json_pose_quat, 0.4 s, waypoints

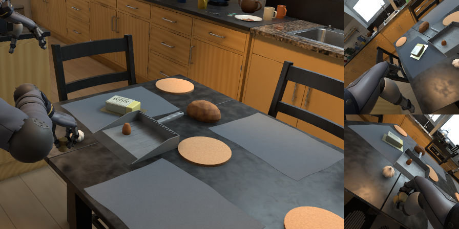R 473 -122 57, 0 0 -100, 100 4 0, 12, tips 15 32 124, 22 60 125, 4 60 125, -12 55 121, -28 57 109. L 515 209 278, 0 0 -100, -100 0 0, 96, tips 15 12 123, 21 -106 124, 4 -106 125, -13 -107 122, -28 -104 102. Camera 2 -1148 711, 61 66 -44, 76 -65 7
{"right": {"position": [0.473, -0.122, 0.057], "rotation": [0.000, 0.694, 0.720, 0.000], "gripper": 0.012, "thumb": [0.015, 0.032, 0.124], "index": [0.022, 0.060, 0.125], "middle": [0.004, 0.060, 0.125], "ring": [-0.012, 0.055, 0.121], "little": [-0.028, 0.057, 0.109]}, "left": {"position": [0.515, 0.209, 0.278], "rotation": [0.001, -0.707, 0.707, -0.001], "gripper": 0.096, "thumb": [0.015, 0.012, 0.123], "index": [0.021, -0.106, 0.124], "middle": [0.004, -0.106, 0.125], "ring": [-0.013, -0.107, 0.122], "little": [-0.028, -0.104, 0.102]}}

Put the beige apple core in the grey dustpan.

{"right": {"position": [0.534, -0.131, 0.113], "rotation": [0.000, 0.702, 0.713, -0.004], "gripper": 0.000, "thumb": [0.017, 0.040, 0.122], "index": [0.020, 0.053, 0.123], "middle": [0.004, 0.057, 0.124], "little": [-0.027, 0.056, 0.109]}, "left": {"position": [0.515, 0.210, 0.278]}}
